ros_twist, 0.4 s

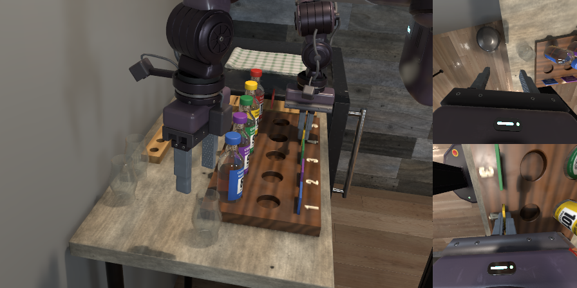R 309 -108 906, 0 0 -100, 100 0 0, 4. L 473 353 1056, 0 0 -100, -27 -96 0, 66. Base. Camera 351 894 1414, 15 -86 -49, -98 -19 4

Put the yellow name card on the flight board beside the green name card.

right_twist: {linear: {x: 0.000, y: 0.000, z: 0.000}, angular: {x: 0.01, y: 0.02, z: 0.00}}
right_gripper: {position: 0.024}
left_twist: {linear: {x: 0.000, y: 0.000, z: 0.000}, angular: {x: 0.00, y: 0.00, z: 0.00}}
left_gripper: {position: 0.066}
cmd_vel: {linear: {x: 0.000, y: 0.000}, angular: {z: 0.000}}
